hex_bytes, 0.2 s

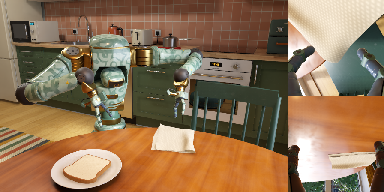R -138 335 817, 41 91 -9, 21 0 98, 83, tips 0 -50 96, 0 50 97. L 145 359 937, -10 81 -57, -34 51 79, 50, tips 0 31 97, 0 -30 97. Camera 417, 0 29 96, 100 0 0

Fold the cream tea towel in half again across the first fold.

8008008008008008000008008008008008008007F984581C8FD83995F676800800800800800800
